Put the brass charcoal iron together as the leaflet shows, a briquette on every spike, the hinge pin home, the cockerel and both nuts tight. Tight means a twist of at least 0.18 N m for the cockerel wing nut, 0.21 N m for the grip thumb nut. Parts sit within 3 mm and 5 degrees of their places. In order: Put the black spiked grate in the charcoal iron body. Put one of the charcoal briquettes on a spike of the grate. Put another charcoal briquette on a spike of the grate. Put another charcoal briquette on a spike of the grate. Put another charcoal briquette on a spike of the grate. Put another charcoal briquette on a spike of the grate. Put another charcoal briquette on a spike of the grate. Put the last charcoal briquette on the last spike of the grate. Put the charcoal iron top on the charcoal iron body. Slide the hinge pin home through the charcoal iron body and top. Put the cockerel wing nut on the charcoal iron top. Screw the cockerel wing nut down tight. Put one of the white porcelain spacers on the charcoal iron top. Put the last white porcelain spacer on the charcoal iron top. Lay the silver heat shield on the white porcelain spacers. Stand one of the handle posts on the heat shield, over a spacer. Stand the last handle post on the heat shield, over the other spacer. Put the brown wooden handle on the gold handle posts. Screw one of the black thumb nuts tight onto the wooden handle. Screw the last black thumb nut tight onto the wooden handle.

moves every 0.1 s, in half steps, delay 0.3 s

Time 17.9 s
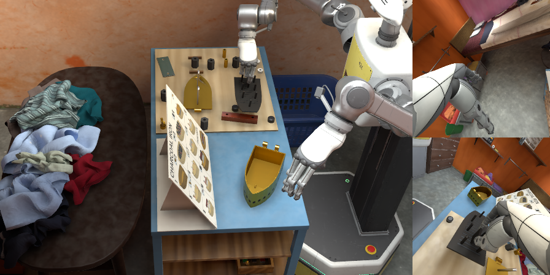C545 R550821643499600497498497400007t516535634i516568636m507548568r489547560e584778750 L566745458500600500572500570104t509510633i525388635m507387635r489387631e665734470

R519496394494516501500t504537482
R519496392493516503500t503537483
R519496392491514502500t503537483
R521496394491514502500t503537482
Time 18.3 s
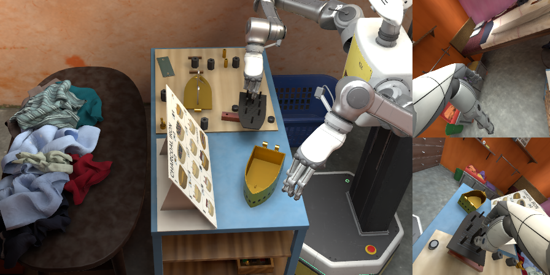C545 R553821620498600494488494401007t516535634i516568636m507548568r489547560e569786734 L566745457500600500572500570104t509510633i525388635m507387635r489387631e665734470

R521496394493516503500t503537482
R519496394493516503500t503537482
R518496396493514503500t503537482i508461479
R518498396493514503500t503537482
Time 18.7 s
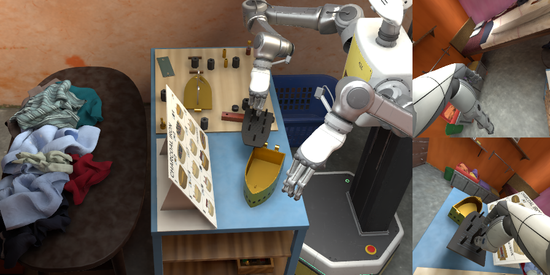C545 R557821597497600491478490403007t516535634i516568636m507548568r489547560e557795712 L566745457500600500572500570104t509510633i525388635m507387635r489387631e665734470

R516498405493512503500t503537482
R515500423494510501500t503537482
R510512447496508501500t503537482
R506530471496506501500t503537482
